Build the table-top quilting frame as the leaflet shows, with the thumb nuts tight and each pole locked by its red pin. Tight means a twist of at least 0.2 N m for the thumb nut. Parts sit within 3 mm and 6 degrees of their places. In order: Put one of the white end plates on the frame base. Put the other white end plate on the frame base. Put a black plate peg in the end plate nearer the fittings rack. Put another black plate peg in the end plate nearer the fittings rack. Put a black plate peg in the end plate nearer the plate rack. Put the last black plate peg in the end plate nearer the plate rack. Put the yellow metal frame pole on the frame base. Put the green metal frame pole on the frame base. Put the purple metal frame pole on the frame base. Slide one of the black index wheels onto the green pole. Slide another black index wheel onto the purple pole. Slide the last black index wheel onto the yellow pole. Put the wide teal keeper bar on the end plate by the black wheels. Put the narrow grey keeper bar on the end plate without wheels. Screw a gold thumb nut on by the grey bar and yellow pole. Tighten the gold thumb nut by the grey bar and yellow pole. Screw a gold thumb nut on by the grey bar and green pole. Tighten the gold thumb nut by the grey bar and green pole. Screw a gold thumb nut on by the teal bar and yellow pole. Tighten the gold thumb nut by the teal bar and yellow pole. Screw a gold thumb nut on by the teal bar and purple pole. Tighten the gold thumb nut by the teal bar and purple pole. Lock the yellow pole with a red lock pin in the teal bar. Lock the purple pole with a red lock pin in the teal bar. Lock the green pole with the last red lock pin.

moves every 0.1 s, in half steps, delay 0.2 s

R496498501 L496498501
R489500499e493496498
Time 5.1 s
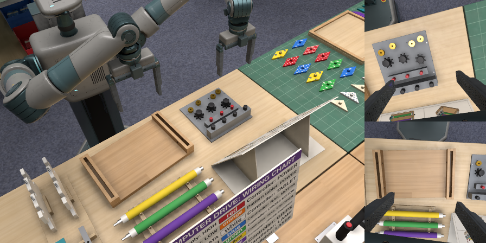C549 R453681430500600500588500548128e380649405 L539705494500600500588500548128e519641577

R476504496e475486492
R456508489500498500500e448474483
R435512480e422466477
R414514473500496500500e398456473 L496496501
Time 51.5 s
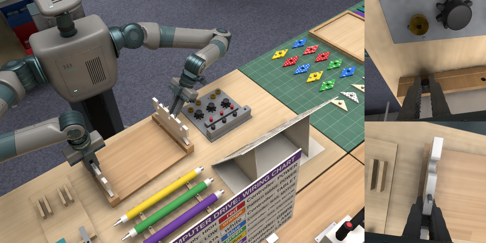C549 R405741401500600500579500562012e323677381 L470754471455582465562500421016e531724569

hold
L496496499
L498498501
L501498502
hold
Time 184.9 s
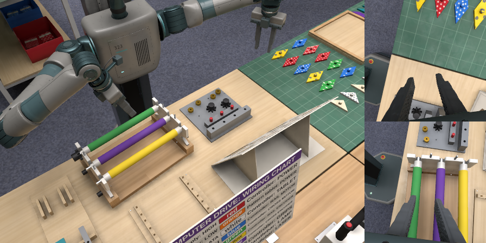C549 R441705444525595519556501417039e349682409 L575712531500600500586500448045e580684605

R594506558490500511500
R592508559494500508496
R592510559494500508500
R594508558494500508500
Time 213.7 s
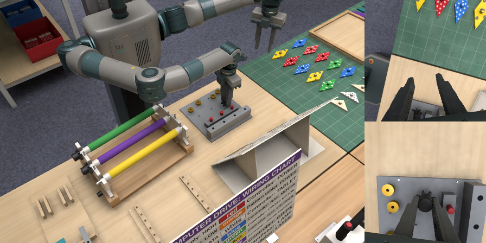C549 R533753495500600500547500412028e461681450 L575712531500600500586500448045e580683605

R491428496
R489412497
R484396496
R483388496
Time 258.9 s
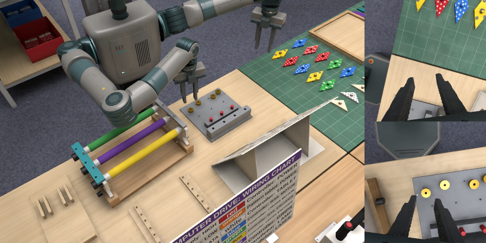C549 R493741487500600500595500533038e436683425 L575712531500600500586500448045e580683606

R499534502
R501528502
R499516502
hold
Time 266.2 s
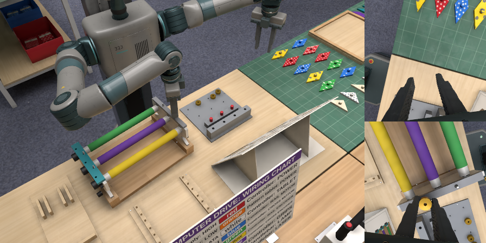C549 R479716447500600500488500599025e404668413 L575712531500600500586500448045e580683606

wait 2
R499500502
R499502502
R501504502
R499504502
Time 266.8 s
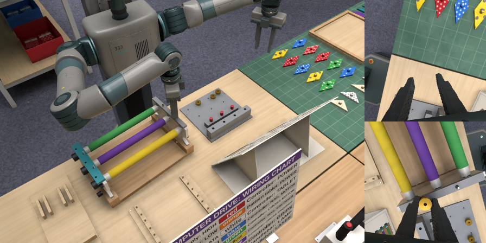C549 R479717447500600500488500599025e403669413 L575712531500600500586500448045e580683606

R498504501
R498504501
hold
hold
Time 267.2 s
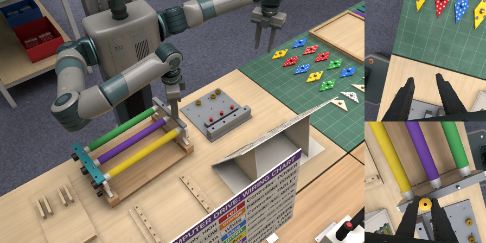C549 R479718447500600500488500599025e404670413 L575712531500600500586500448045e580683606

hold
R496500501
R496502501
hold
R496502501
hold
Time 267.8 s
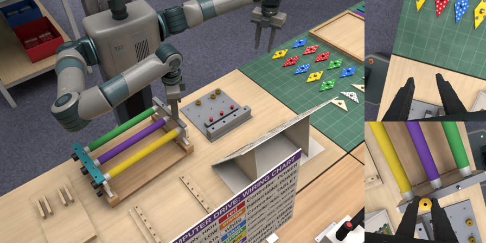C549 R479719447500600500488500599025e404670412 L575712531500600500586500448045e580683606

R498500501
hold
hold
R496500501
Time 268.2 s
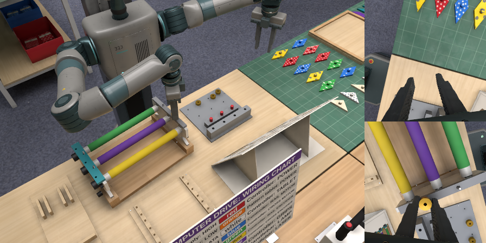C549 R479719447500600500488500599025e404670412 L575712531500600500586500448045e580683606

Re498496501
R496502501
R498502501
hold
hold
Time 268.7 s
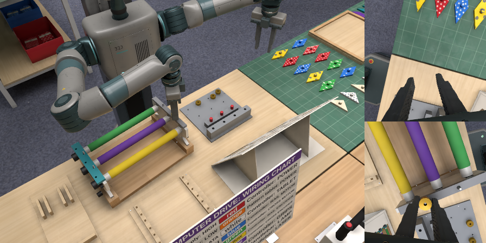C549 R479720447500600500488500599024e403670412 L575712531500600500586500448045e580683606

R498500501500518500500
R498500501500538500500
R498500501500568500500
R496500501500588500500
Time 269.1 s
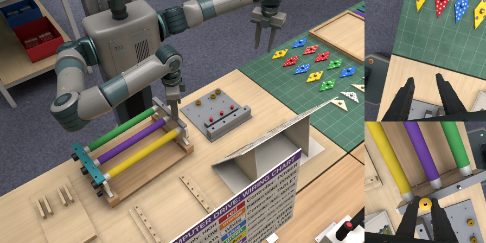C549 R479720447500600500493500600024e403670412 L575712531500600500586500448045e580683606

R496500501500604500500e493476504
R496500501500608500500
R496500501500610500500
R496500501500610500500
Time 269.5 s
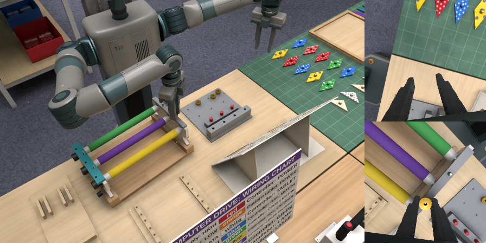C549 R479720447500600500542500591024e403667413 L575712530500600500586500448045e580683606

R498500501500612500500e494472508
R498500501500612500500
R498500501499612498500
R498500501499608498500
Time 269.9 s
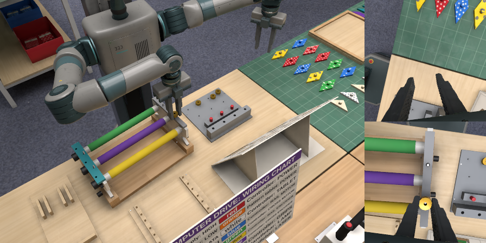C549 R479720447500600500588500548024e401662414 L575712531500600500586500448045e580683606

R498500501501592498500e494474508
R498500501501572498500
R498500501499546498500
hold
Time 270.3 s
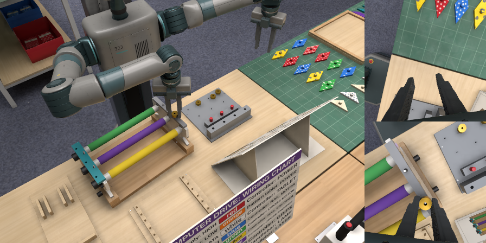C549 R479720447500600500600500492024e400657415 L575712531500600500586500448045e580683605

hold
hold
hold
R498500501500516500500
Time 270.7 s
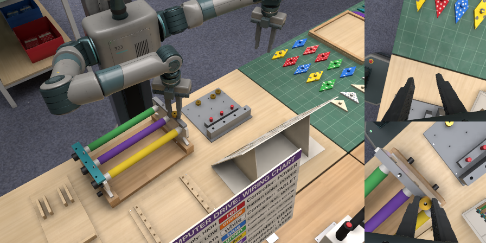C549 R479720447500600500597500477024e400655416 L575712531500600500586500448045e580683606

R498500501500538500500
R498500501500566500500
R498500501499586498500
R498500501499600498500e495470512
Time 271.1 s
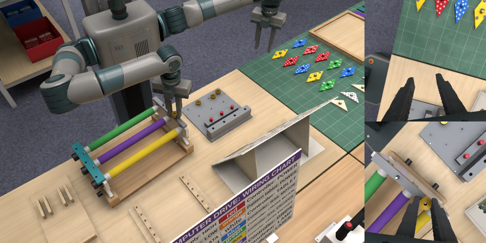C549 R479720447499600500594500465024e400655416 L575712531500600500586500448045e580683606

R498500501499606498500
R498500501500608500500
R498500501500610500500
R498500499500610500500e497464519
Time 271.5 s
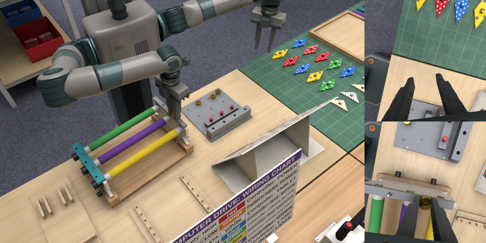C549 R479720447500600500560500420024e399650418 L575712531500600500586500448045e580683606

R498500499500606500500
R498500499499592498500
R498500499499572498500
R499500498500544500500
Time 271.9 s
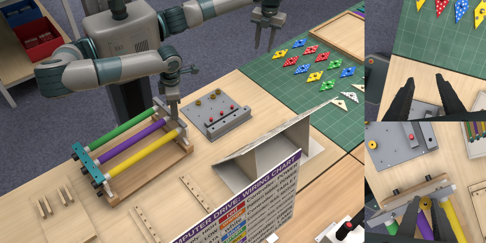C549 R479720447500600500503500400024e398644421 L575712531500600500586500448045e580683605

R499500498500522500500
hold
hold
hold
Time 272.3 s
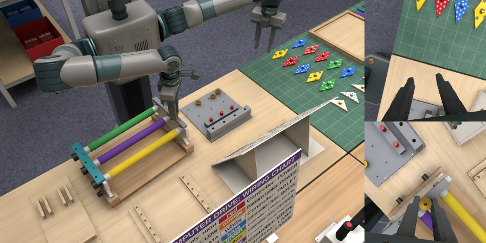C549 R479720447500600500477500403024e398641423 L575712531500600500586500448045e580684605

R499500498499516498500
R499500498499536498500
R500500500500564500500e502474516
R500498500500586500500
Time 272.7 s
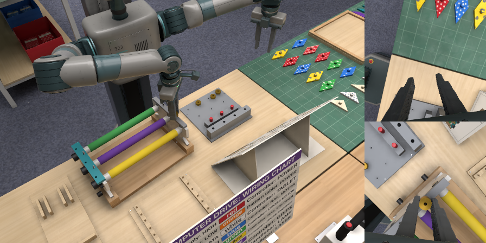C549 R479720447500600500472500404024e398641423 L575712531500600500586500448045e580683605

R500500500500600500500
R499500498498606501500
R498500499498608501500
R498500499498608501500
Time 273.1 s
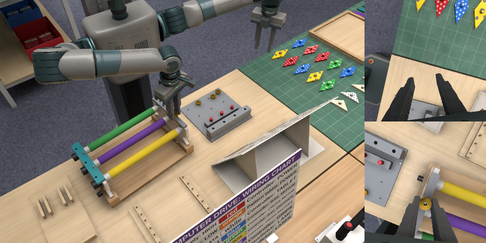C549 R479720447500600501431500428024e398636426 L575712531500600500586500448045e580683605

R498500499498608501500e508456537
R498500499500608500500
R498500499500608500500
R498500499498608501500
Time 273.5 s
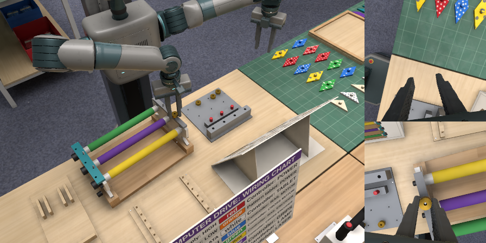C549 R479720447500600501402500482024e398629431 L575712531500600500586500448045e580683605

R498500499498608501500
R496500499498606501500
R496498501500590500500e518462545
R496498501500572500500
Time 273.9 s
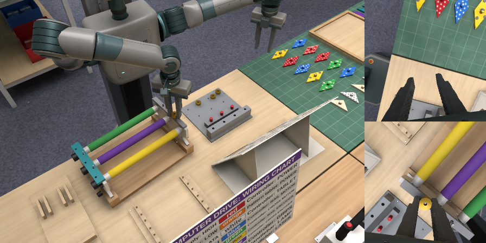C549 R479720447500600500409500542024e399622438 L575712531500600500586500448045e580683605

R496498501500544500500
hold
hold
hold
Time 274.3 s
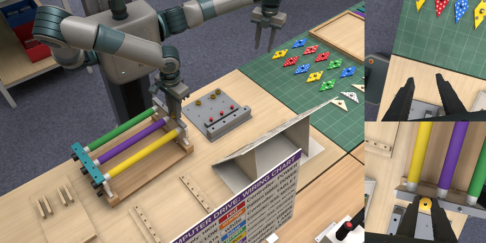C549 R479720447501600500432500574024e401616444 L575712531500600500586500448045e580683605

hold
R496498501500500500515
R496498501500500500511
hold
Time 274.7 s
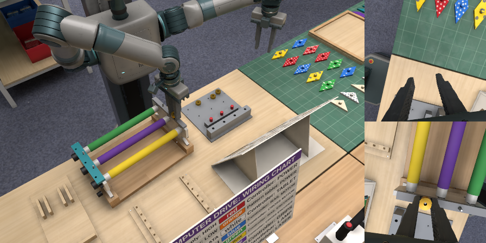C549 R479720447501600500433500575026e401616445 L575712531500600500586500448045e580683605

hold
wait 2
R496498501500478500500
R497498503500454500500
R496498501500420500500
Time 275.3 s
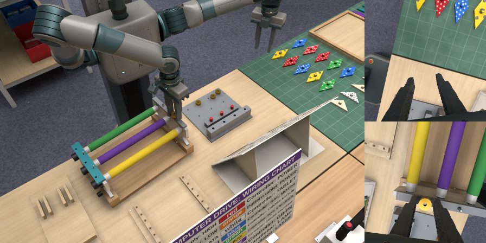C549 R479720447500600500433500575035e401616445 L575712531500600500586500448045e580683605

R499500502500394500500
R498500501500376500500
R498498501500370500500
R498498501499368498500
